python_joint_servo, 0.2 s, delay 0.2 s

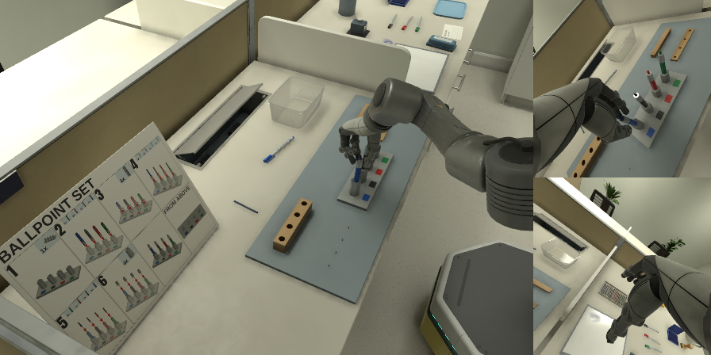R joints 63 76 -30 103 -105 89 -143, 604 -318 417, 0 0 -100, 100 0 0, 104, tips 9 -10 133, 25 112 135, 7 113 135, -11 113 131. L joints 55 76 -73 124 57 -52 42, 569 281 135, -15 8 -99, -86 47 17, 21, tips 16 -32 134, 26 -69 135, 7 -70 135, -11 -44 71. Torso joints 715. Base. Camera 394 1126 865, 33 -65 -69, -89 -46 1
right.servo_j([1.100, 1.329, -0.518, 1.800, -1.838, 1.548, -2.490])
right.gripper.move(0.104)
right.move_thumb(0.009, -0.010, 0.133)
right.move_index(0.025, 0.112, 0.135)
right.move_middle(0.007, 0.113, 0.135)
right.move_ring(-0.011, 0.113, 0.131)
left.servo_j([0.963, 1.322, -1.277, 2.166, 1.002, -0.899, 0.735])
left.gripper.move(0.021)
left.move_thumb(0.016, -0.032, 0.134)
left.move_index(0.026, -0.069, 0.135)
left.move_middle(0.007, -0.070, 0.135)
left.move_ring(-0.011, -0.044, 0.071)
torso.move(0.715)
base.move(0.000, 0.000, 0.000)

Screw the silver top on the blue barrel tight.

right.servo_j([1.100, 1.328, -0.518, 1.800, -1.839, 1.548, -2.489])
left.servo_j([0.883, 1.187, -1.189, 2.228, 0.734, -1.425, 1.672])
left.gripper.move(0.017)
left.move_thumb(0.016, -0.035, 0.134)
left.move_index(0.026, -0.066, 0.135)
left.move_middle(0.007, -0.067, 0.135)
